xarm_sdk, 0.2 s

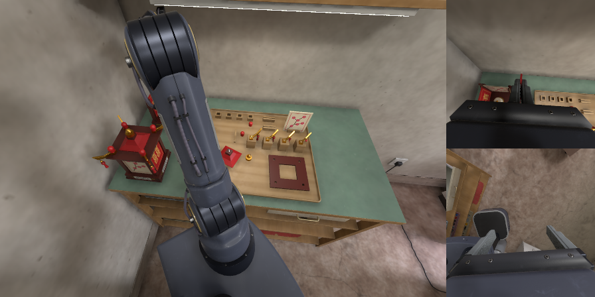R 342 -463 348, 0 0 -100, 0 -100 0, 110. L 185 782 323, 40 56 -72, 82 -57 1, 3. Base. Head 62 55. Camera 5 64 723, 27 51 -82, 88 -47 0
right.set_servo_cartesian([341.8, -463.2, 347.5, -180.0, 0.1, 0.0])
right.set_gripper_position(850)
left.set_servo_cartesian([185.3, 782.3, 323.2, 179.4, -43.5, 55.4])
left.set_gripper_position(22)
base.move(0.0, 0.0, 0.0)
head.move(62.0, 55.0)

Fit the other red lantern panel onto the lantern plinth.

right.set_servo_cartesian([341.6, -463.0, 347.8, -180.0, 0.1, 0.0])
left.set_servo_cartesian([157.5, 800.4, 321.4, 179.5, -44.0, 55.7])
left.set_gripper_position(0)
